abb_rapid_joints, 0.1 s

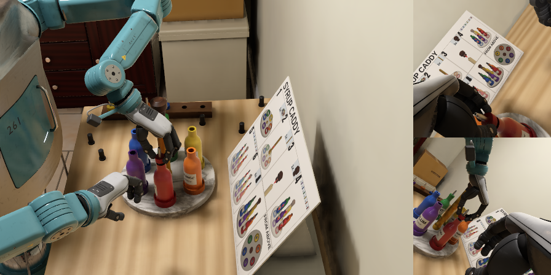R joints 78 72 -85 124 106 -26 -31, 422 -148 193, 16 38 -91, 38 83 41, 30, tips 15 24 124, 24 69 125, 6 69 125. L joints 102 22 -104 123 51 -87 104, 432 42 168, 2 4 -100, -100 4 -1, 16, tips 17 -32 123, 24 -64 125, 7 -63 124. Torso joints 323. Base. Camera 789 -874 1026, -20 74 -64, 97 23 -4
T_ROB_R: MoveAbsJ [78.4,71.5,-84.8,124.1,106.4,-25.6,-31.3], vmax, fine, tool0;
T_ROB_R: g_MoveTo 30.1;
T_ROB_R: Set_thumb [15.2,24.0,124.2];
T_ROB_R: Set_index [23.7,69.1,125.1];
T_ROB_R: Set_middle [6.0,69.1,125.2];
T_ROB_L: MoveAbsJ [102.1,21.5,-103.8,123.3,51.0,-87.4,103.6], vmax, fine, tool0;
T_ROB_L: g_MoveTo 16.2;
T_ROB_L: Set_thumb [16.7,-32.4,123.4];
T_ROB_L: Set_index [24.1,-64.2,125.4];
T_ROB_L: Set_middle [6.5,-63.0,124.4];
Set_torso [323.4];
Set_base [0.0,0.0,0.0];

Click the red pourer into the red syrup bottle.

T_ROB_R: MoveAbsJ [78.1,71.4,-85.0,123.9,106.4,-25.4,-31.7], vmax, fine, tool0;
T_ROB_R: Set_thumb [15.4,24.0,124.1];
T_ROB_R: Set_index [23.7,68.6,125.3];
T_ROB_R: Set_middle [6.0,68.5,125.3];
T_ROB_L: MoveAbsJ [101.9,21.4,-105.1,122.9,50.1,-86.5,104.2], vmax, fine, tool0;
T_ROB_L: g_MoveTo 1.6;
T_ROB_L: Set_thumb [18.4,-47.2,118.4];
T_ROB_L: Set_index [22.3,-55.7,122.8];
T_ROB_L: Set_middle [6.3,-56.1,121.5];
Set_torso [325.3];
Set_base [0.1,0.0,0.0];
